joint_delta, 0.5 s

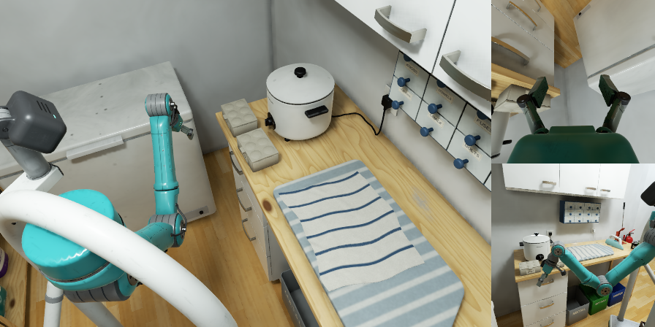R joints -25 36 101 -1 -114 16, 928 287 975, 37 15 -91, -16 98 10, 88. Camera 133 -453 1907, 59 35 -73, 42 -90 -9

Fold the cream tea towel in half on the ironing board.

R586460632500496278491
